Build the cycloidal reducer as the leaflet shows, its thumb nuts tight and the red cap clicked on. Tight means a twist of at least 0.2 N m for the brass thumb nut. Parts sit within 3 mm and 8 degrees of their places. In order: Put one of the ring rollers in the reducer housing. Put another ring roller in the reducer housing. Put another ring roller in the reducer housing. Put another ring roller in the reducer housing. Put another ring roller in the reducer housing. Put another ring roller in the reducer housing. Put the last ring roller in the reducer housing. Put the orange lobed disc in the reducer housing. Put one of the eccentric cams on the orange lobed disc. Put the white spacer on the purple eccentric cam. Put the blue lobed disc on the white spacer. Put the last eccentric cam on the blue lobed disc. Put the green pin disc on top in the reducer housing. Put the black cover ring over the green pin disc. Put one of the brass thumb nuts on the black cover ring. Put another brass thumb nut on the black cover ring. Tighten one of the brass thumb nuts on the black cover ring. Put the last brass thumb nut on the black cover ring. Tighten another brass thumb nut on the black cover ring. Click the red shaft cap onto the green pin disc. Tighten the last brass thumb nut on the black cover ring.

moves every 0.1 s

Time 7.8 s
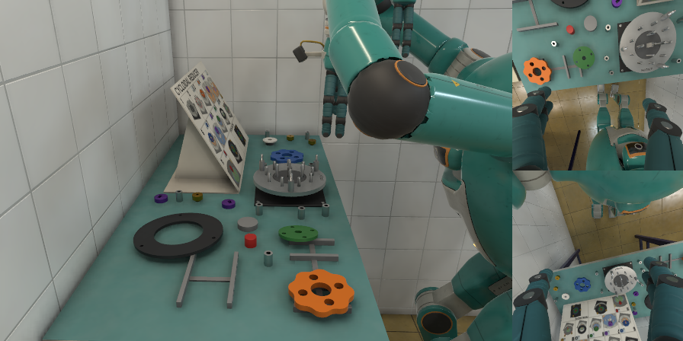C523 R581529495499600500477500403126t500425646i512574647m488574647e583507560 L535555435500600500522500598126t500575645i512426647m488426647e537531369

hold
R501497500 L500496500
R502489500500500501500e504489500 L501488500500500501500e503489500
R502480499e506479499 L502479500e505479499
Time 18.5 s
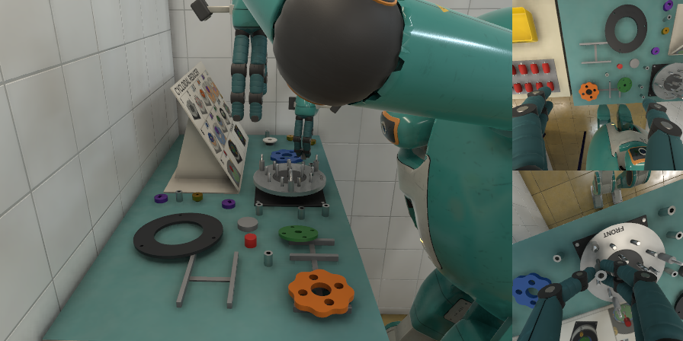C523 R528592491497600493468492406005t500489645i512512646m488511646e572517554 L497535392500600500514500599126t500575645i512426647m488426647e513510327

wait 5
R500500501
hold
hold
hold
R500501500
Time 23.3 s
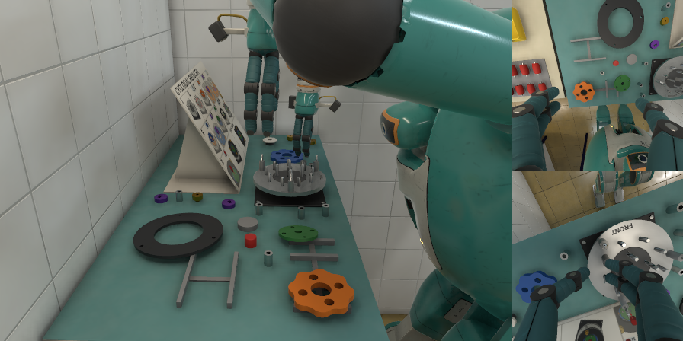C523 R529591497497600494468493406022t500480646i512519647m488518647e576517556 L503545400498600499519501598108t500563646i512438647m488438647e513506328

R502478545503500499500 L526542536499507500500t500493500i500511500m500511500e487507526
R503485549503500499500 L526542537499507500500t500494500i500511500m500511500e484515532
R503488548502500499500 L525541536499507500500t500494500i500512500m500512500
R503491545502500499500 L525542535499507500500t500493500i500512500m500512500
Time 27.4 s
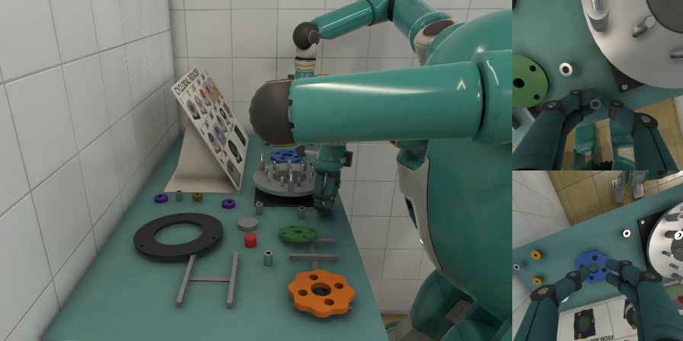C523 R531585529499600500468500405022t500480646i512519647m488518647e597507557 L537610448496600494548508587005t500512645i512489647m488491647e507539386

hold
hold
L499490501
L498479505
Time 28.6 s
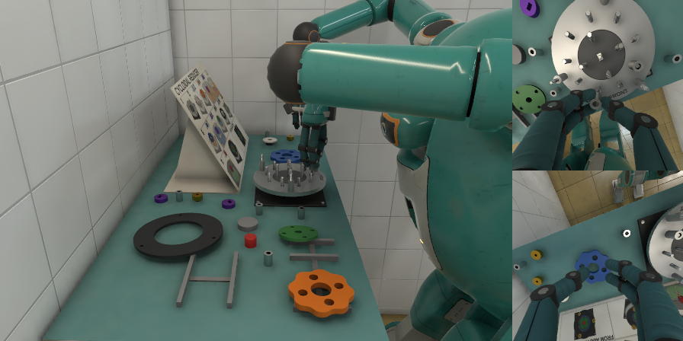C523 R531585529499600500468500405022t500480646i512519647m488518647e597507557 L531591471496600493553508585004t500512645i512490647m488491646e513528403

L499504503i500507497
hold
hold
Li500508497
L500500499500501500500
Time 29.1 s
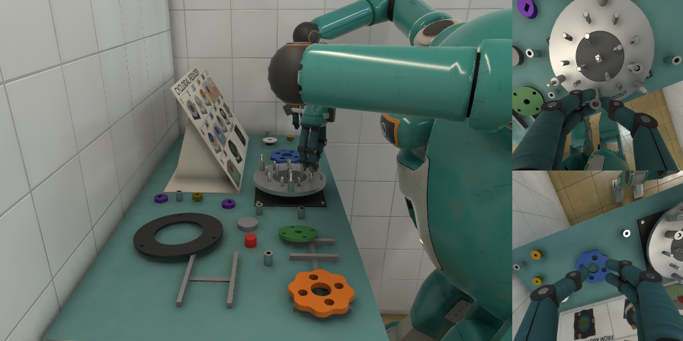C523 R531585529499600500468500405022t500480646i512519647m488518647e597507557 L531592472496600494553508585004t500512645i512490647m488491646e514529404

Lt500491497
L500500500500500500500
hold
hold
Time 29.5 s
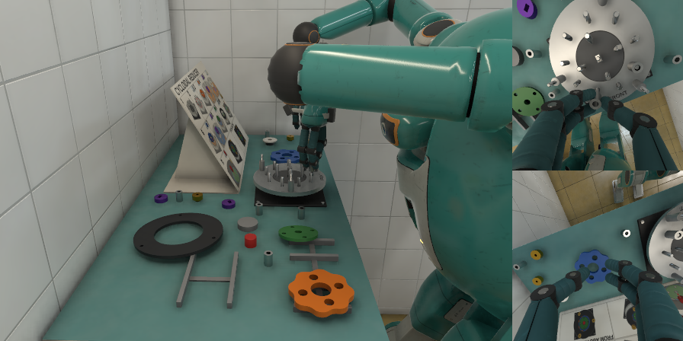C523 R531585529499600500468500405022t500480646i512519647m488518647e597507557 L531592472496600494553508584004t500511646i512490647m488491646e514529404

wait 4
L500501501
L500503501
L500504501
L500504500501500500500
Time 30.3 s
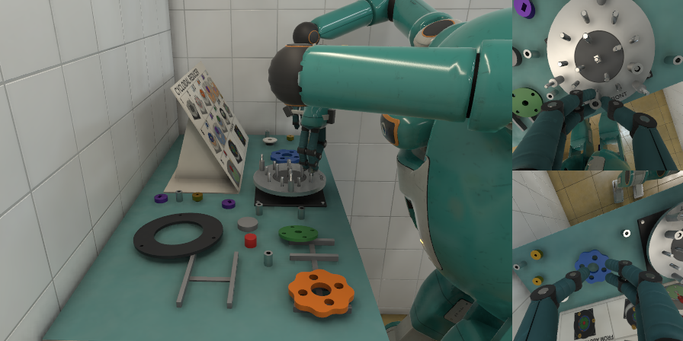C523 R531585529499600500468500405022t500480646i512519647m488518647e597507557 L531593472496600494553507584004t500511646i512490647m488491646e514530404

L500504499
L500504499
L500504500
L500503500
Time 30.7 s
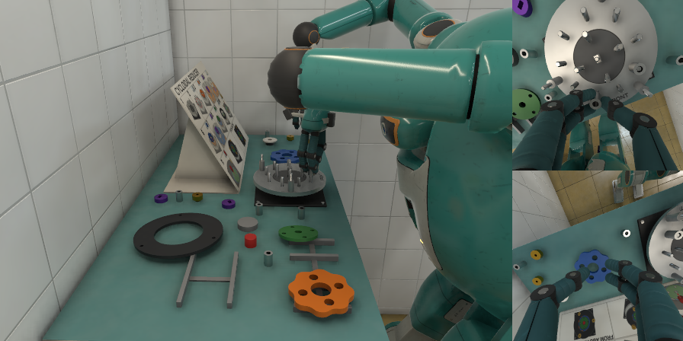C523 R531585529499600500468500405022t500480646i512519647m488518647e597507557 L531595472496600495553507584004t500511646i512489647m488491646e514531403

L500502500
hold
hold
hold
L500503500
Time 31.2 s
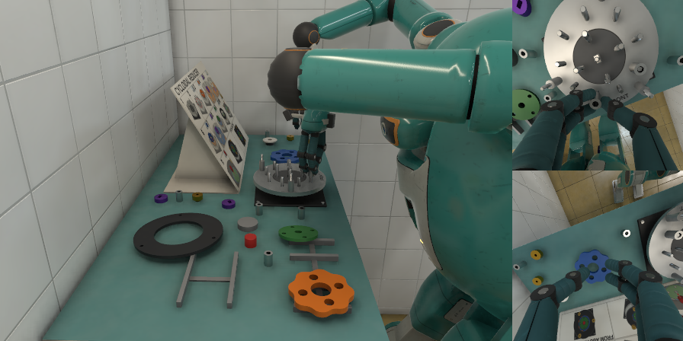C523 R531585529499600500468500405022t500480646i512519647m488518647e597507557 L531595472496600495553507584004t500511646i512489647m488491646e514531403

L500507500
L500509500
L500509500
L500507500
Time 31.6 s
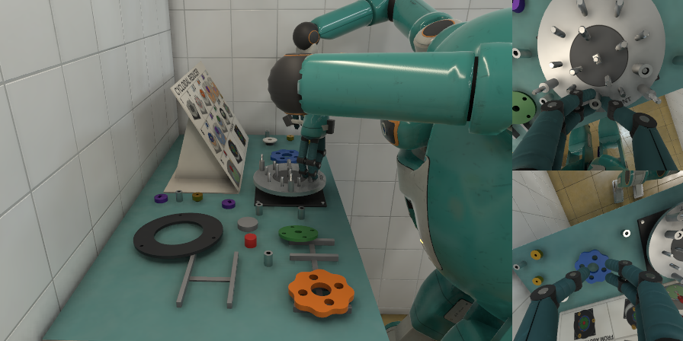C523 R531585529499600500468500405022t500480646i512519647m488518647e597507557 L531599472496600495553507584004t500511646i512489647m488491646e514533403

L499505501
hold
hold
R500501500
hold
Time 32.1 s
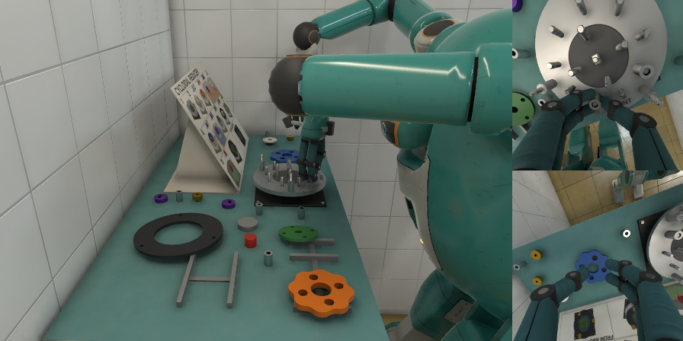C523 R531585529499600500468500405022t500480646i512519647m488518647e597507557 L531600472496600495553507584004t500511646i512489647m488491646e514533404

Lt500494497i500507497m500504498
Lt500498499i500502499m500502499
Lt500501500i500499500m500499500
Lt500502500i500498500m500498500
Lt500504500i500497500m500497500
Lt500504500i500496500m500496500
Lt500507500i500493500m500492500
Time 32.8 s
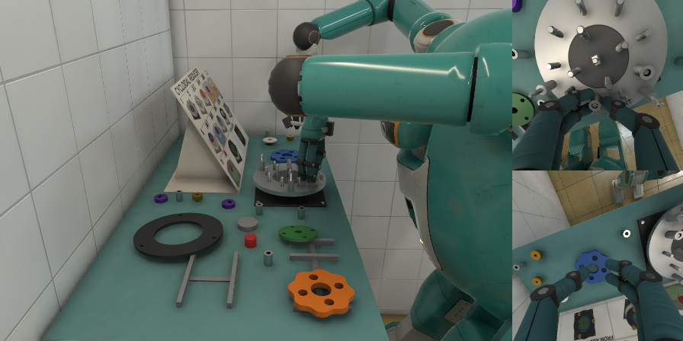C523 R531585529499600500468500405022t500480646i512519647m488518647e597507557 L531600472496600495553507584011t500515646i512486647m488487647e514533404

Lt500505500i500495500m500492500
Lm500495500
Lm500499500
hold
hold
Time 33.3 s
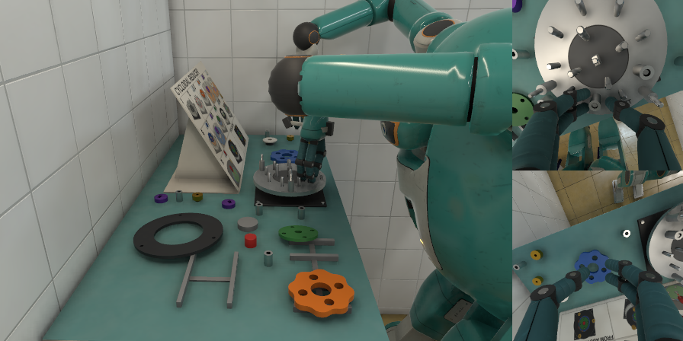C523 R531585529499600500468500405022t500480646i512519647m488518647e597507557 L531600472496600495553507584021t500520646i512482647m488481647e514533404

R501491498500501500500t500499500i500501500m500501500 L500488500
R502486493499503500500 L500475496
R506501482498509501500 L498469480
R509522471497515501500 L496470462501500499500
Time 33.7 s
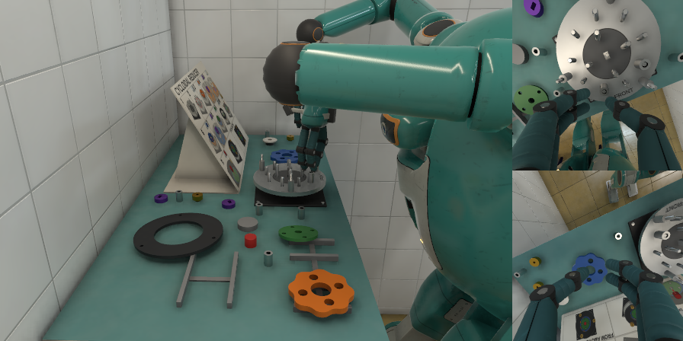C523 R533584523498600498459498409023t500479646i512519647m488519647e598506557 L531590466496600495553507584021t500520646i512481647m488481647e512528400

R509533467497516501500 L495477450502500498500
R508536469497515502500 L495486444502500498500
R506533477498511502500 L495490443501500498500
R505527485498508501500 L494492446501500498500
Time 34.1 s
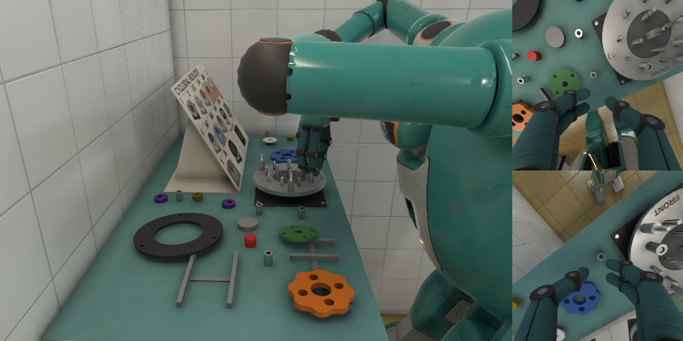C523 R536599511495600495442494419023t500479646i512520647m488519647e593512558 L528583442498600499554502584021t500520646i512481647m488481647e504525376

R503519492 L495497454501500498500
R501511497499502500500 L496502463
R500505499 L498505478500500499500
R500502500500500500500 L499507490
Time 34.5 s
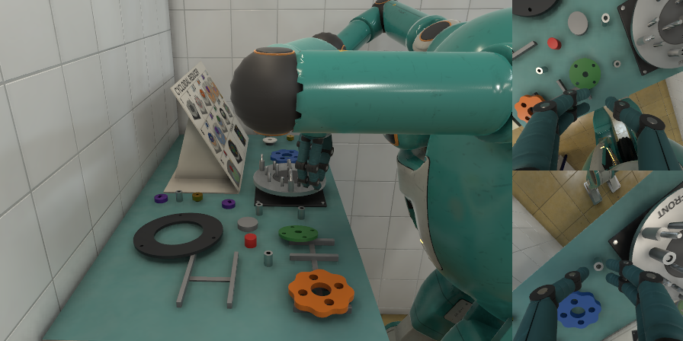C523 R536603510495600494439492421023t500479646i512520647m488519647e590514558 L527584429499600500554500584021t500520646i512481647m488481647e502526359

L499505497
R500500501
hold
hold
hold
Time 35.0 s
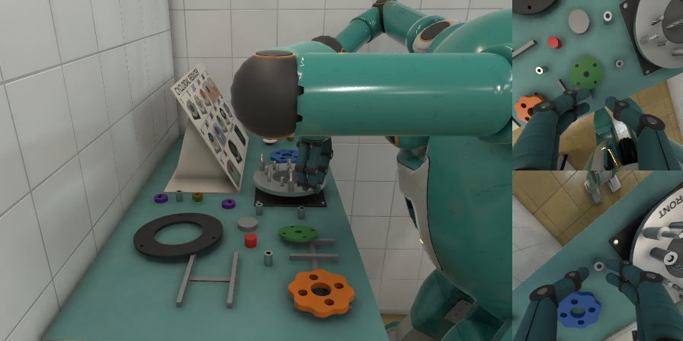C523 R536603510495600494439493421023t500479646i512520647m488519647e590515558 L527585428500600500553500584021t500520646i512481647m488481647e502527358

R500508500
R500515500
R500515499e493505500
R499511499
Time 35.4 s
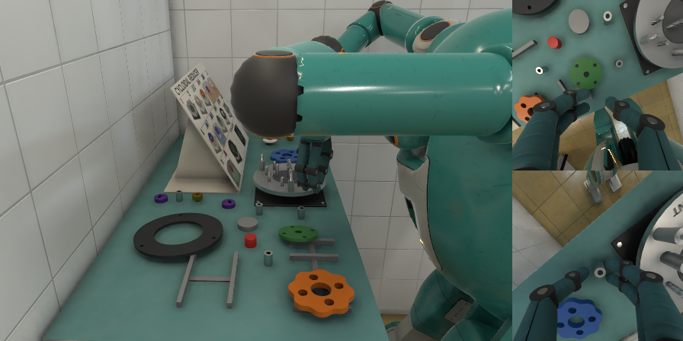C523 R536609510495600494440493421023t500479646i512520647m488519647e588517559 L527585428500600500553500584021t500520646i512481647m488481647e502527358

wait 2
R500500500
hold
Rt500505500i500495500m500495500
Rt500506500i500494500m500494500
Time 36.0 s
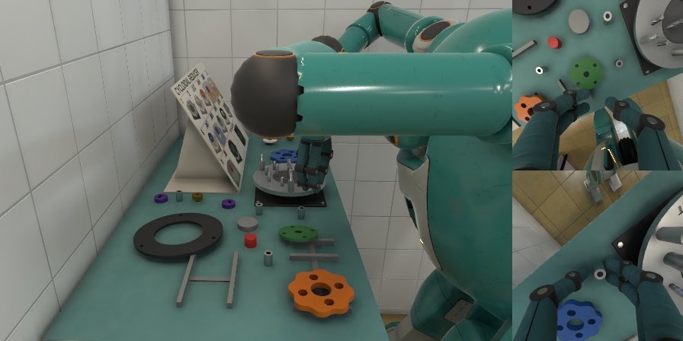C523 R536610510495600494439493421022t500480646i512519647m488519647e588517558 L527585428500600500553500584021t500520646i512481647m488481647e502527358

Rt500506500i500494500
Rt500506500i500494500m500494500
Rt500506500i500494500m500494500
Rt500506500i500494500m500494500
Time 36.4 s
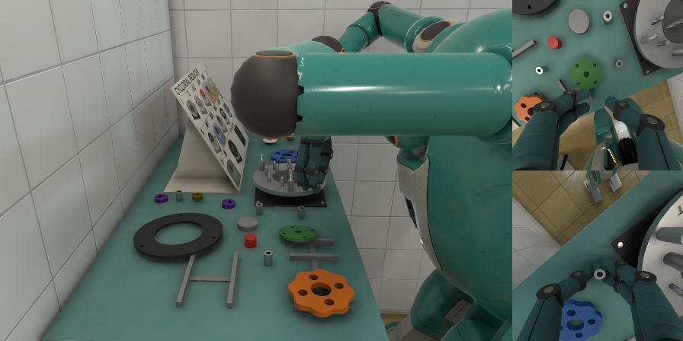C523 R536610510495600494439493421008t500487646i512513647m488512647e588517558 L527585428500600500553500584021t500520646i512481647m488481647e502527358

Rt500501499i500498499m500494499
Rt500503499i500496499m500498499
Rt500506497i500494497m500496498
Rt500511496i500492497m500495497
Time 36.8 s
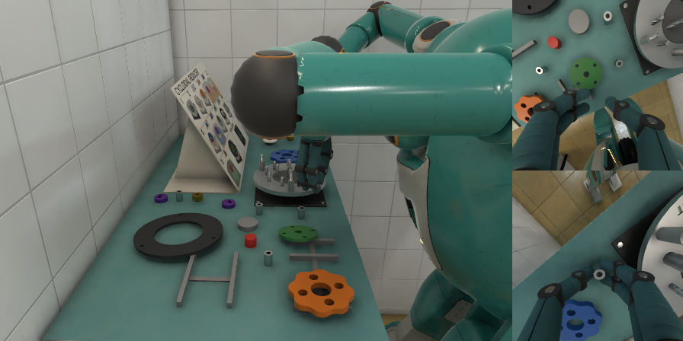C523 R536610510495600494439493421006t500487646i512511647m488509647e588517558 L527585428500600500553500584021t500520646i512481647m488481647e502527358

Rt500512495i500491496m500493497
R500498500i500492497
R500490499t500510496
R499480498500499500500
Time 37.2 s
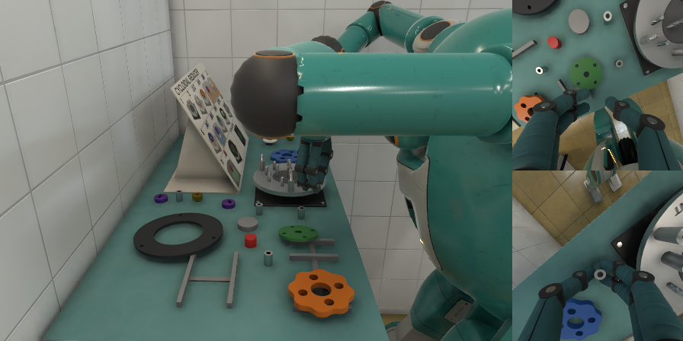C523 R536608510495600494439492421004t500489646i512511647m488509647e588516558 L527585428500600500553500584021t500520646i512481647m488481647e502527358

R494470495500497500500
R487465490500493500500
R477468484500488500500
R468475478500483499500 L500501500
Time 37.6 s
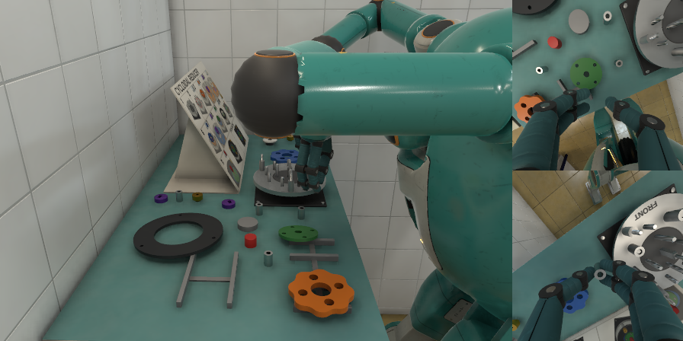C523 R530594505495600494448492415004t500489646i512511647m488509647e585514557 L527585428499600500553500584021t500520646i512481647m488481647e502527358

R461484474500480499500t500508497m500495498
R460491473500479500500t500507497i500493497m500496498e452511486
R466498476500482501500e460509485
R474503482500486501500e470509487
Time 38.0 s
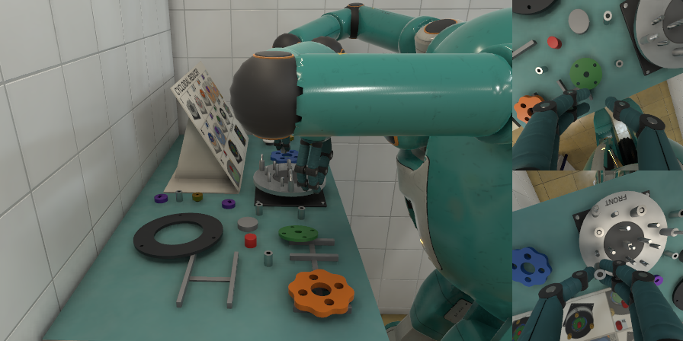C523 R514589494498600493476493403004t500489646i512511647m488509647e566518552 L527585428500600500553500585021t500520646i512481647m488481647e502527358

R484507489500492500500
R493509496500496500500
R498505499
hold
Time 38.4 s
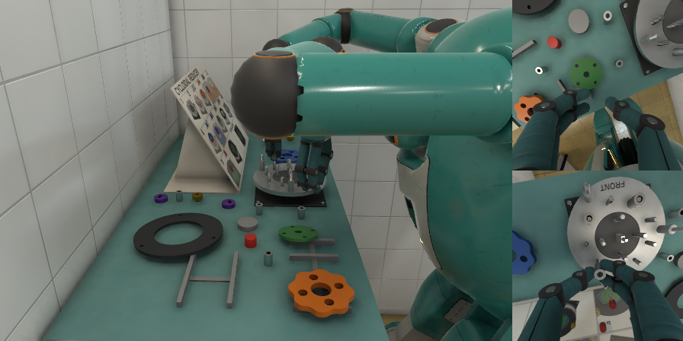C523 R510592491499600493484493402004t500489646i512511647m488509646e560521549 L527585428500600500553500584021t500520646i512481647m488481647e502527358

hold
hold
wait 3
R499501501
R498503501
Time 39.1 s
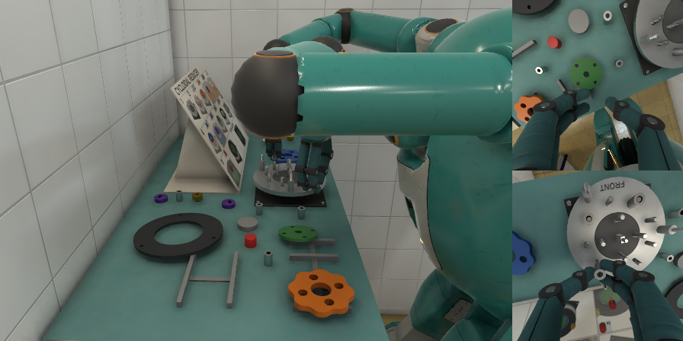C523 R510592491498600493484492402004t500489646i512511647m488509646e561521550 L527585428500600500553500584021t500520646i512481647m488481647e502527358

R498504500
R499504500
R500504500
R500504500
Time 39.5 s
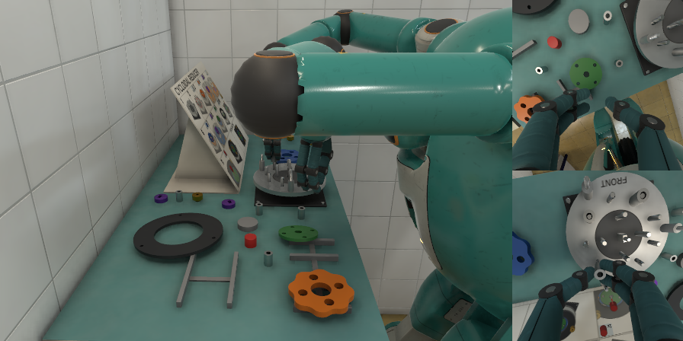C523 R509594491498600493484492402004t500489646i512511647m488509646e560522549 L527585428500600500553500584021t500520646i512481647m488481647e502527358

R500504500
hold
hold
hold
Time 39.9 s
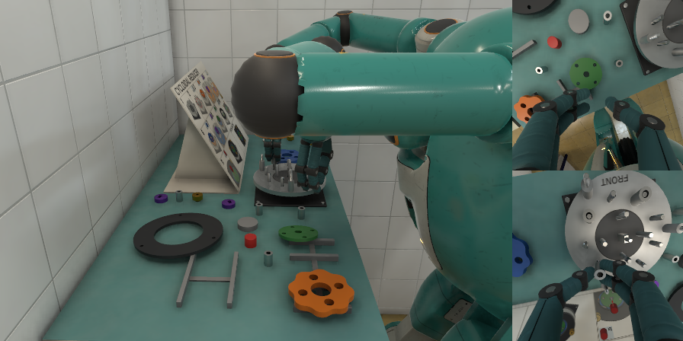C523 R509595491498600493484492402004t500489646i512511647m488509646e560523549 L527585428500600500553500584021t500520646i512481647m488481647e502527358

R499504501
R499508501
R499510500
R499509501
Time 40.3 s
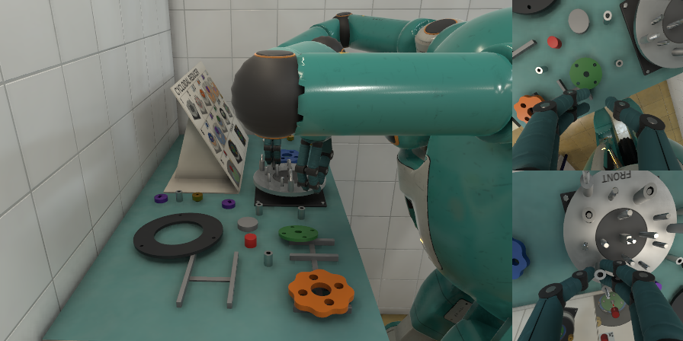C523 R509598491499600493484492402004t500489646i512511647m488509646e560524549 L527585428500600500553500584021t500520646i512481647m488481647e502527358

R499507501
R499504500t500508496i500492497m500495498
R499502500t500509496i500491497m500494498
hold
Ri500490496
hold
Rt500507498i500493498m500496499
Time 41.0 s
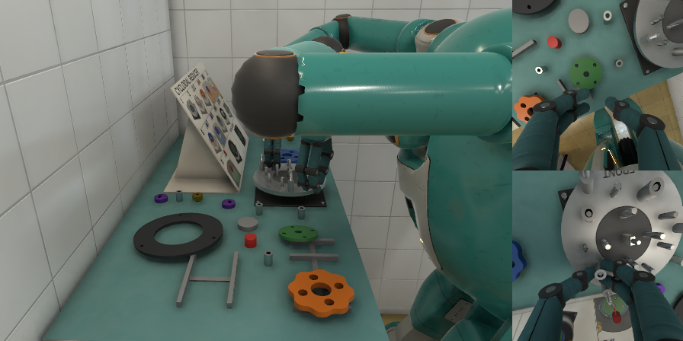C523 R509600491498600493484492402005t500489646i512512647m488509646e559525549 L527585428500600500553500584021t500520646i512481647m488481647e502527358

Rt500502499i500498499m500499499
Rt500499500i500501500m500501500
R499501500t500498500i500502500m500502500
Rt500497500i500503500m500503500
Rt500496500i500504500m500505500
Rt500493499i500506499m500508500
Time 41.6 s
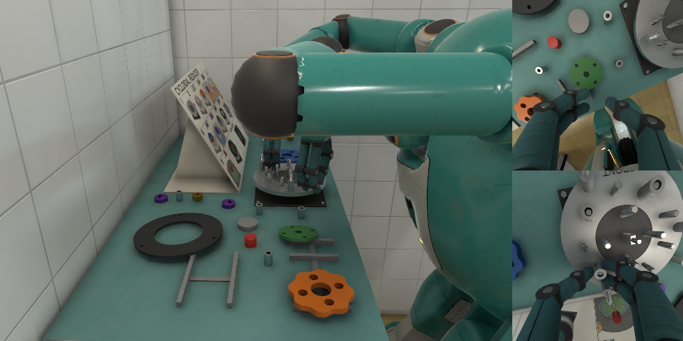C523 R509600492498600493484492402012t500485646i512516647m488513646e559525549 L527585428500600500553500584021t500520646i512481647m488481647e502527358

Rt500495500i500506499
Ri500503499
hold
Rt500499500i500499500
hold
Ri500500501
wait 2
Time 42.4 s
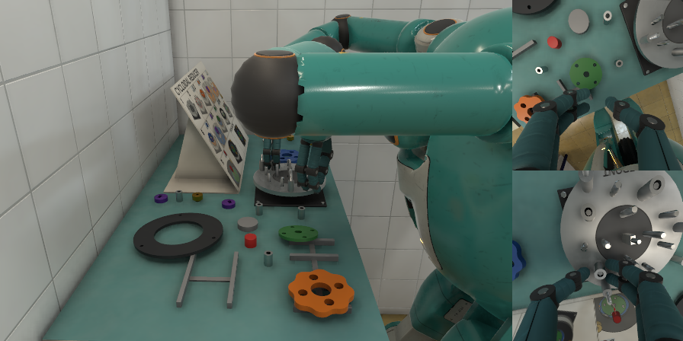C523 R509600491498600493484492402021t500480645i512519647m488518647e559525549 L527585428500600500553500584021t500520646i512481647m488481647e502527358

R500488501t500499500i500501500m500501500 L500491502t500501500m500499500
R501476504500502500500 L499486506500501500500
R507472518501509500500 L496502517498504501500
R513477534501517499500 L494525527497506502500
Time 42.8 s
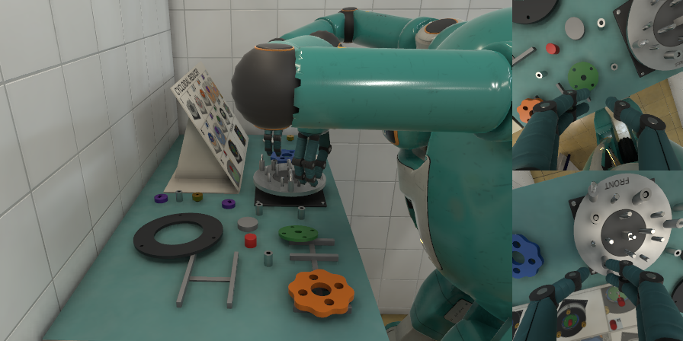C523 R511591497498600494475493404023t500479645i512520647m488519647e563521551 L525585433499600498557502582022t500520646i512481647m488481647e502525362

R517489547500524499500 L494535531497506503500
R520502554501529499500 L495535529498506502500
R522507555501530499500 L496530522499505502500
R522508555501529500500 L497524513499503502500
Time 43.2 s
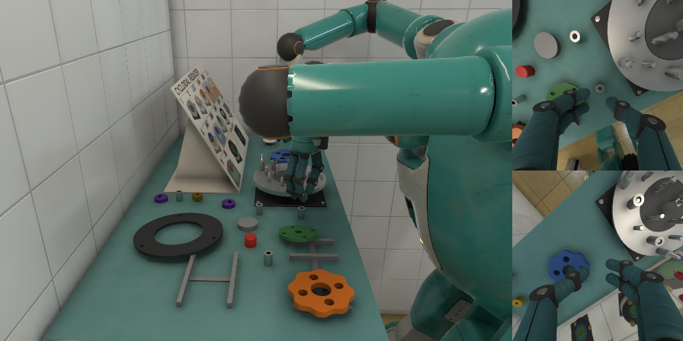C523 R520591520497600496437494423023t500479645i512520647m488519647e583514557 L523599444495600494563507577022t500521646i512481647m488481647e504533376

R522508555501530500500 L499517507
R522507555501530500500 L500511503
R522506554500529500500 L499505501
R521506554500529500500
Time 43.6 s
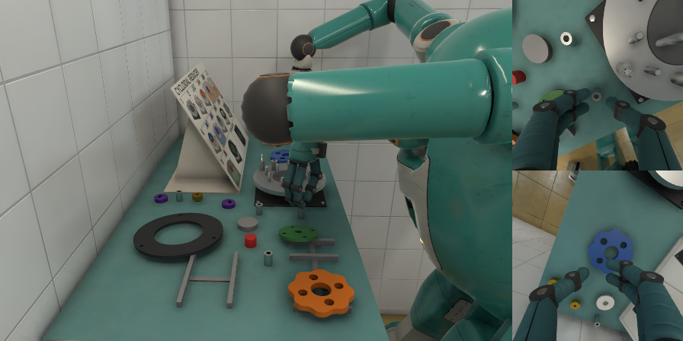C523 R529594544495600498409494459023t500479645i512520647m488519647e599508558 L523603446495600494563508577022t500521646i512481647m488481647e504536378

R521507554501530500500
R521507554501530501500
R521507553500529501500
R520507550500527501500
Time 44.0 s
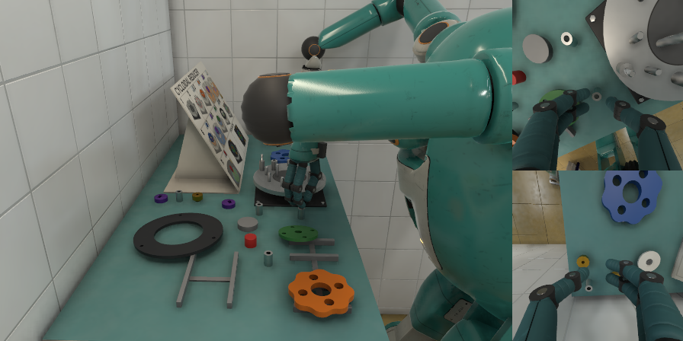C523 R538597568494600500400494503023t500479645i512520647m488519647e607504556 L523603446495600495563508577022t500521646i512481647m488481647e504536378

R517510542500523501500
R513512532500517501500
R507513519501510500500
R502511508501504500500
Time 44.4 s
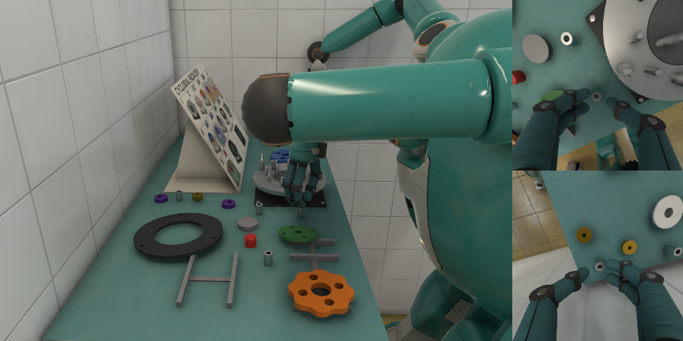C523 R543602580493600502403493525023t500479645i512520647m488519647e607505556 L523603446495600495563508577022t500521646i512481647m488481647e504536378

R501507502
hold
R500500500
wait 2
R498508501 L501508500
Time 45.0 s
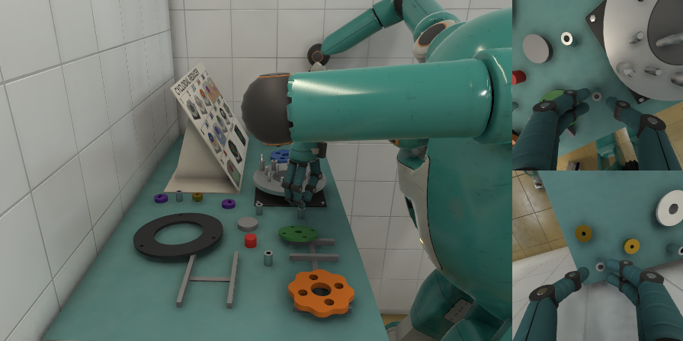C523 R543603580493600502403493525023t500479645i512520647m488519647e606505557 L523603446495600494563508577022t500521646i512481647m488481647e504536378

R497515502 L501516500
R498515501 L500516500
R498511500 L500510500
L501505499
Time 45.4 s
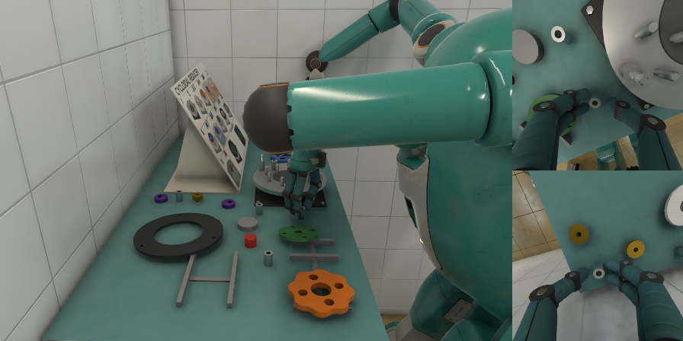C523 R542609581493600502403493525023t500479645i512520647m488519647e604508558 L523609446495600494563508577022t500521646i512481647m488481647e505539378

hold
hold
hold
Rt500504500i500495500m500496500 Lt500496500i500506499m500504500
Rt500505500m500495500 Lt500495500m500505500
